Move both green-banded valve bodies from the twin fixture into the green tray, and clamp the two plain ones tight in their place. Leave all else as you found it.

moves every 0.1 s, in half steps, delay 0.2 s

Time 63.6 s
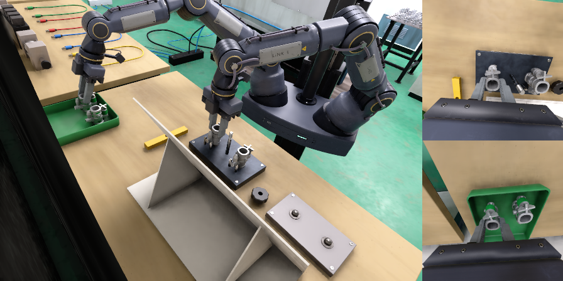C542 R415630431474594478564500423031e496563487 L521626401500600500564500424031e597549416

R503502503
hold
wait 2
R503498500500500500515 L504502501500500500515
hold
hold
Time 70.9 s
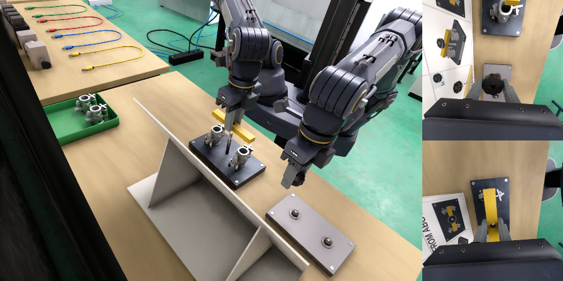C542 R530614391500600500576500564022e519542468 L562610345500600500578500563044e616542401

hold
L502498501
R501498498500498500500
R503502497
R504506498
R503508500
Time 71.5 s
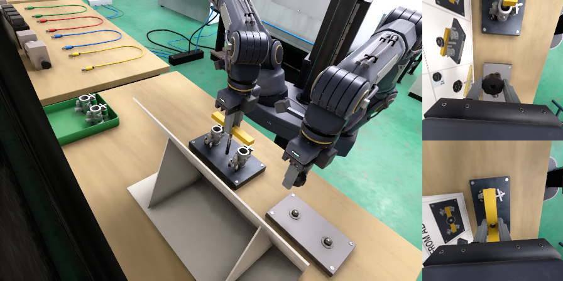C542 R530615391501600500576500565022e519543468 L562610345500600500578500563044e616542401

R502508501
R502508501
R502508501
R502508501
R500508503
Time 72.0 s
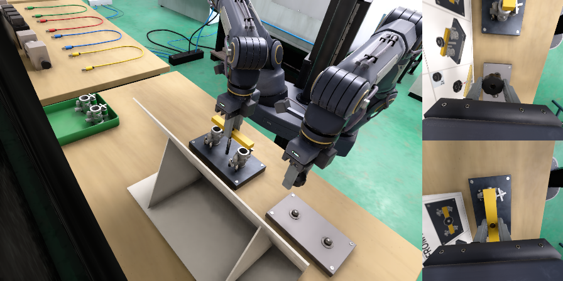C542 R531618390501600500576500565022e519544467 L562610345500600500578500563044e616542401

R500508503
R502508501
R502508501e492510494
R502510501
R503510503
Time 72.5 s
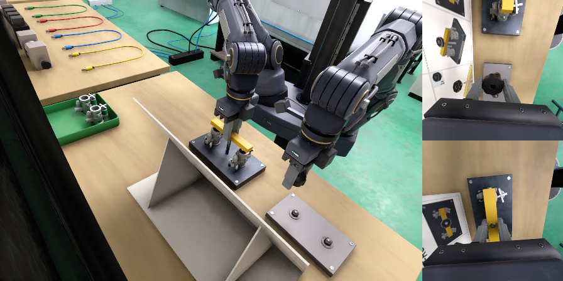C542 R530621390500600500576500565022e518544466 L562610345500600500578500563044e616542401

R503508503
R502506501
hold
hold
R502496501500500500500
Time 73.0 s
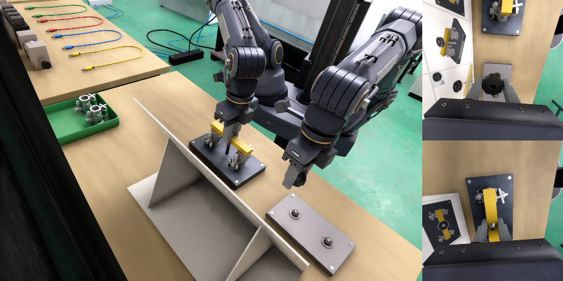C542 R530623390500600500576500565022e517546465 L562610345500600500578500563044e616542401

hold
hold
hold
R502498501500500500518
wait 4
R502484501
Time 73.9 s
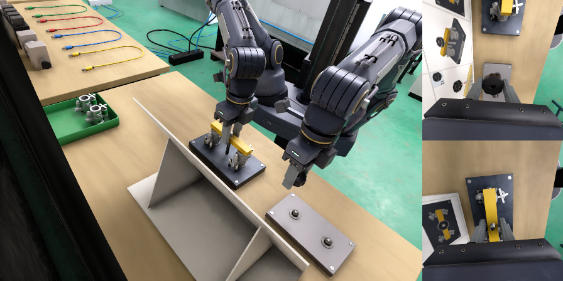C542 R530623390500600500576500565039e517546465 L562610345500600500578500563044e616542401

R500462503
R494434513
R485416531
R467420561 L493496515500496500500
R452440593 L478494536499490502500
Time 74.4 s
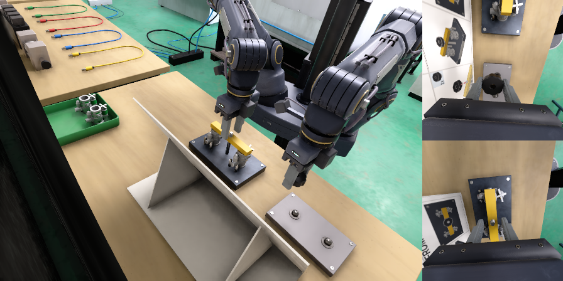C542 R530617391500600500576500565040e518543467 L562610345500600500578500563044e616542401

R440464614 L456492565499478502500
R437480617 L441490587500466500500
R435488620 L430490600500452500500
R435490620 L424490608500444500500
R438488615 L425492609500444500500
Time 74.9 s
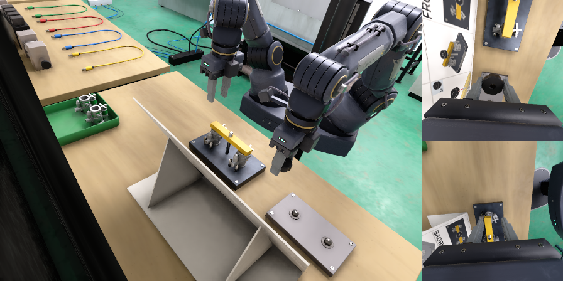C542 R518603414500600500576500565040e523533492 L554609356500600500568500573044e613540407

R442488608 L425492609500446500500
R454490587 L434502596502458501500
R468494564 L446512578502470501500
R483496536 L468524549500484500500
L488530521
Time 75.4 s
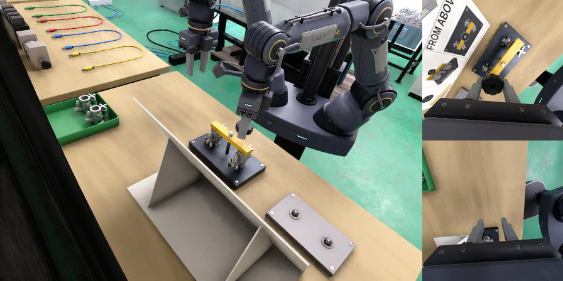C542 R502600442500600500576500565040e538526510 L535608384500600500528500596044e602541422

L499524504
hold
hold
L504498501
hold
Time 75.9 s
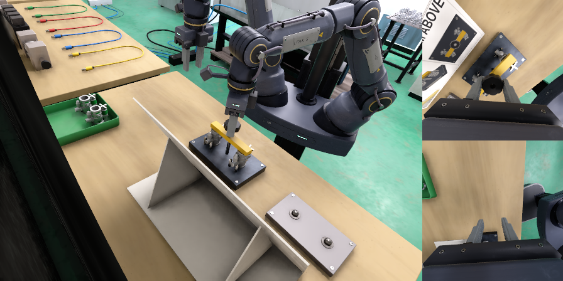C542 R499600446500600500576500565040e540526511 L530614390500600500521500598044e599543425

hold
L504500501
L506502499
L506504499
L506508499
L504510501
L502510501
